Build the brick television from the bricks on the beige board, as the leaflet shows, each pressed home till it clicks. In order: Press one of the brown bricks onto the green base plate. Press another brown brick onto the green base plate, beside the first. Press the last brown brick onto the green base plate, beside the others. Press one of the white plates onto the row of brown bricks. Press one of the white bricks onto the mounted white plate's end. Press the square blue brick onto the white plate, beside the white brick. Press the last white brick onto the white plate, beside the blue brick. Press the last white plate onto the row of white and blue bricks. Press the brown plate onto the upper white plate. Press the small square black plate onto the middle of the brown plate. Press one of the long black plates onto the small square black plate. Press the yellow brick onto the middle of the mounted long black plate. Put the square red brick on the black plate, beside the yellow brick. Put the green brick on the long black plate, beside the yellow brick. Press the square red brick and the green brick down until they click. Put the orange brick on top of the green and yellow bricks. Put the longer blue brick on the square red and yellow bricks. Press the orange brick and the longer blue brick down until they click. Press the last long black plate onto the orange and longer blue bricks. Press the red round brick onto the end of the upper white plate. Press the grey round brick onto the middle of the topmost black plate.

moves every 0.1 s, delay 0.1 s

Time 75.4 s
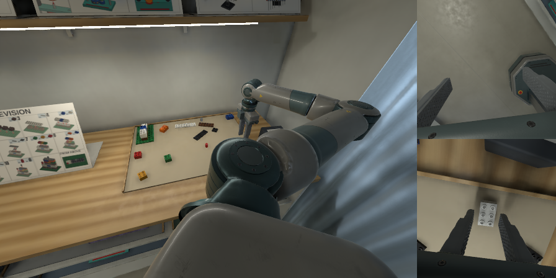C541 R545634404500600500529500404045e604563343 L357541145500600500530500595128e414512096 E428541

R500524498e499509500
R500516499e499508500
R501508499
R501503499500500500460
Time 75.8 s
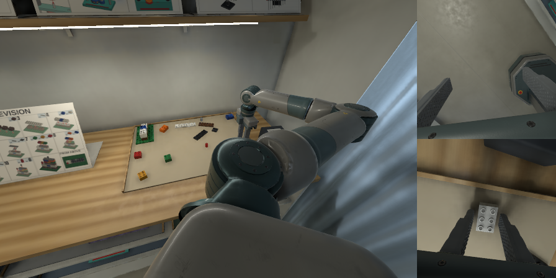C541 R545641404500600500529500404045e603566343 L357541145500600500530500595128e414512096 E428541

R501502499500500500460
R501502500500500500464
R501502500
hold
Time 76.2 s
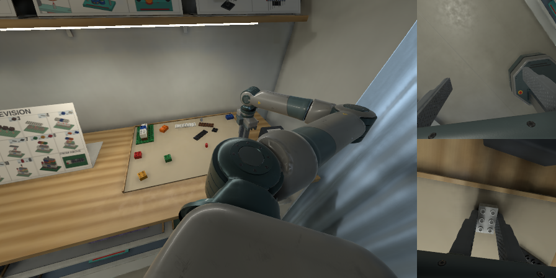C541 R545641404500600500529500404031e603566343 L357541145500600500530500595128e414512096 E428541

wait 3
R498491500
R493479502500498500500
R475466505500492500500e489488519
R455460508500485500500e478490533
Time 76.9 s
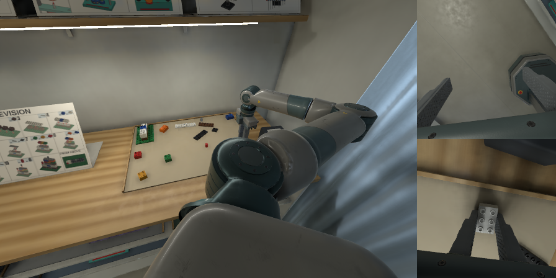C541 R543637404500600500530500405031e602564345 L357541145500600500530500595128e414512096 E428541

R438463511500480500500e468489545
R430469513500478500500e459491551
R428477514500477500500e455491551
R426480514500477501500e448493551
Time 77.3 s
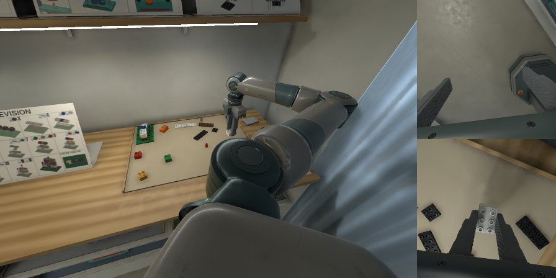C541 R523626408501600500551500414031e590561362 L357541145500600500530500595128e414512096 E428541

R426484514500476501500e444492549
R425486514500476501500e440494546
R424488514500476501500e437492543
R424489514501476501500e435490539
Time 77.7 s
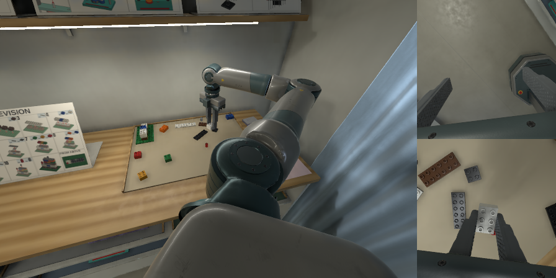C541 R497620413500600499574499432031e570558378 L357541145500600500530500595128e414512096 E428541

R425491514501476500500e433491534
R424492514501475501500
R424494514501476501500
R424495514501476501500
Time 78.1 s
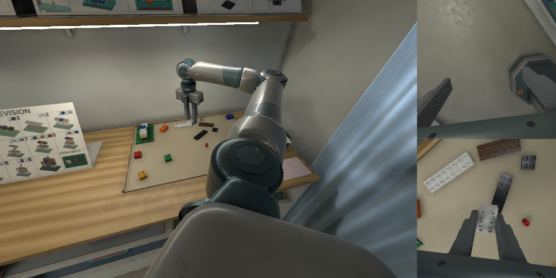C541 R473617417501600499588499453031e552555387 L357541145500600500530500595128e415512096 E428541

R424497514501476500500
R424498514501475500500
R424500514501475501500e420493507
R424503514501476501500e420493502
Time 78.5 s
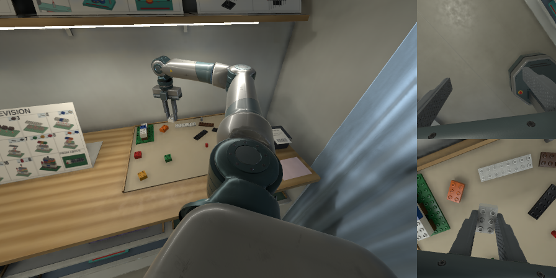C541 R443616423501600499599499485031e519553394 L357541145500600500530500595128e415512095 E428541

R425505515501476501500
R427508514501477501500
R436511512502479501500
R448514510502483501500
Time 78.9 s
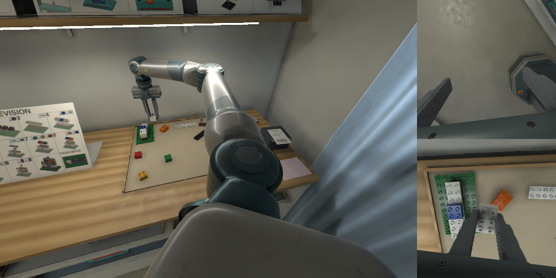C541 R417619428501600498599500514031e491552391 L357541145500600500530500595128e415513095 E428541

R464515508502488501500
R478514505501493501500
R490511503
R496507502501499500500
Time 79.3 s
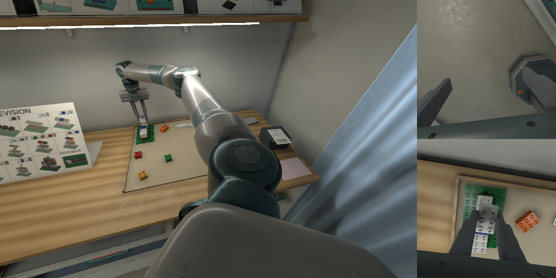C541 R405624430500600500596500528031e478554388 L358541145500600500530500595128e416513095 E428541

R500504501
hold
hold
hold
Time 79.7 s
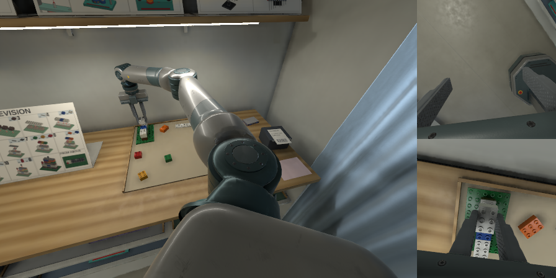C541 R404626431500600500596500528031e477555388 L358541145500600500530500595128e415513095 E428541

hold
hold
hold
R502498499
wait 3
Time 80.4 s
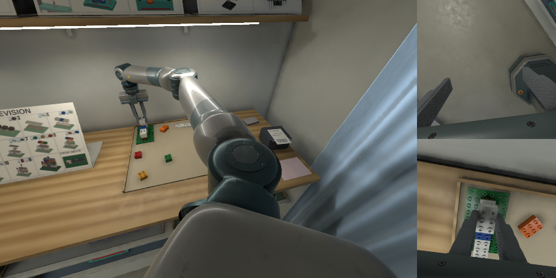C541 R404626431500600500596500528031e478555388 L358541145500600500530500595128e415513095 E428541

hold
R501506499500499501500
R501513499
R501516499
R501513499
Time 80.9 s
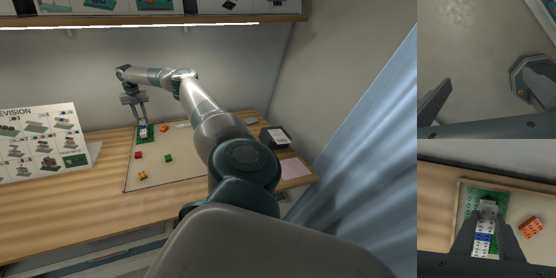C541 R404629431500600500596500529031e478556388 L358541145500600500530500595128e415513095 E428541

R501509499
R501505499
R501503499
R501504499
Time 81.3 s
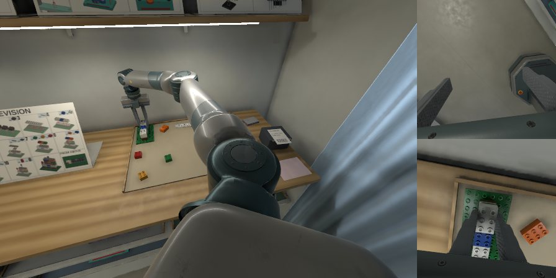C541 R404632431500600500596500529031e478558388 L358541145500600500530500595128e415513095 E428541

R502508499
R503511500499500499500
R503512500
hold
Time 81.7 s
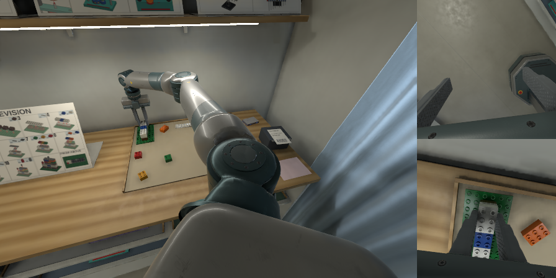C541 R404633431499600500596501529031e478558388 L358541145500600500530500595128e415513096 E428541

hold
hold
hold
R502504499500500500500
R502500499500500500515
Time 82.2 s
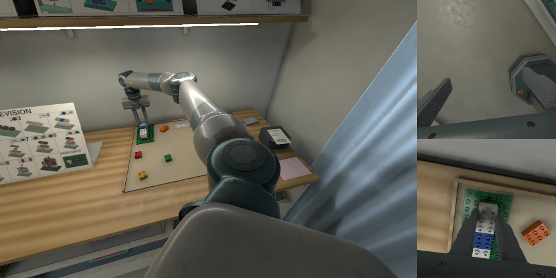C541 R404633431499600500596501529031e477558388 L357542145500600500530500595128e415513096 E428541

R501499499500500500511
R501497499
hold
R502495498
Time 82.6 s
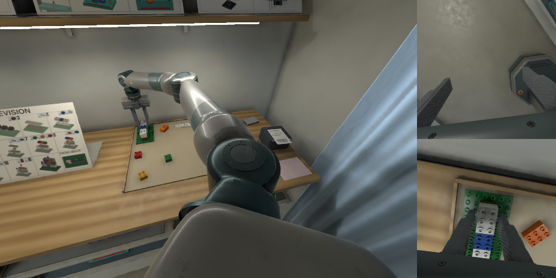C541 R404633430499600500596500529042e478558388 L358541145500600500530500595128e415512095 E428541

R501486499
R504476500500502500500
R518469503500514500500
R535470507500528500505
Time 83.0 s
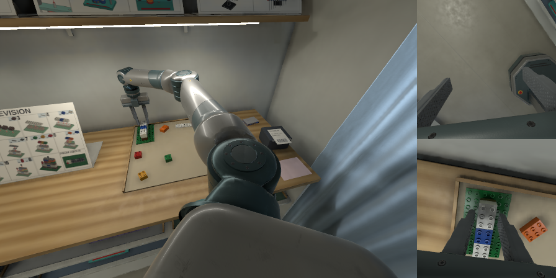C541 R406627430499600500597500525042e481555389 L358541145500600500530500595128e416513095 E428541

R550480510500538500500
R555490511499542500500e548494510 Le498500502
R555499510499544500500
R554502510499544500500
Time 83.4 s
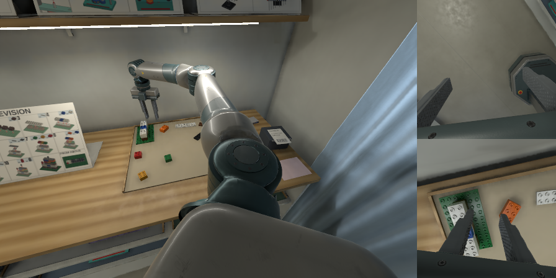C541 R420622434499600501599501484047e493553392 L358541145500600500530500595128e415512095 E428541

R554506509499544499500
R555508510499544500500
R556511510500544500500
R556513510500544500500
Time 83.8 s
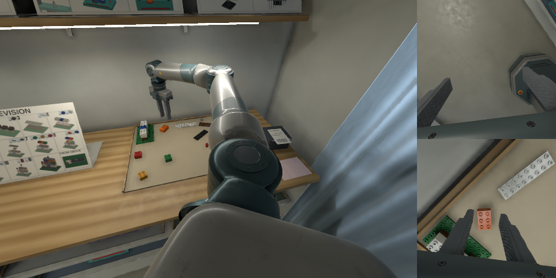C541 R442625438500600500572500431047e515554394 L357541145500600500530500595128e415512095 E428541

R555517510500544500500
R552521510499543500500
R543525508499535500500
R530524505500524500500
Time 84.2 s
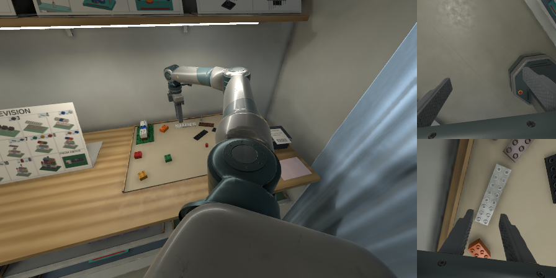C541 R459632442500600500529500404047e528556393 L357541145500600500530500595128e415512095 E428541

R516517502500513500500
hold
hold
hold
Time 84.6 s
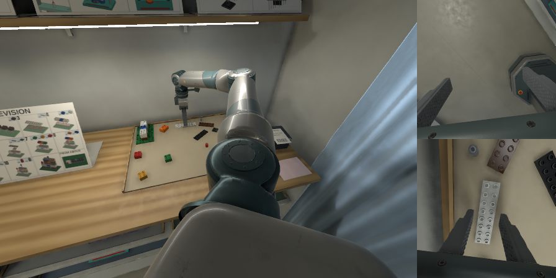C541 R463637443500600500518500402047e531556392 L357541145500600500530500595128e415512095 E428541

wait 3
R500498499
hold
hold
R499505499
R499510498
R500512498
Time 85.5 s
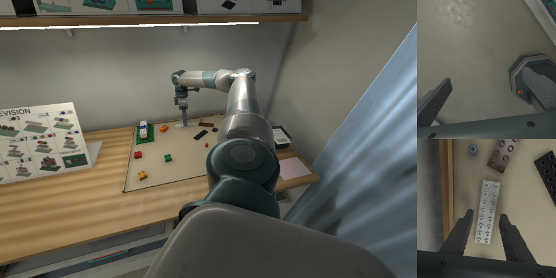C541 R463638443500600500518500402047e530556393 L357541145500600500530500595128e415512095 E428541

R500510499
hold
R501502499
R501500499
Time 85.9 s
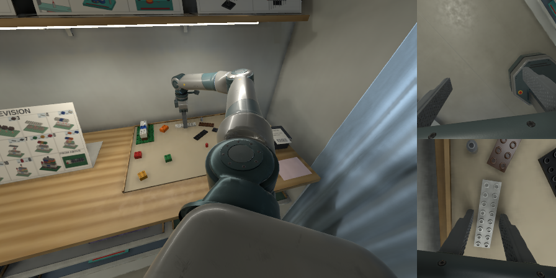C541 R463641442500600500518500402047e530557392 L357541145500600500530500595128e415512095 E428541

R501500499500500500460
R501499499500500500460
R500499499500500500469
hold
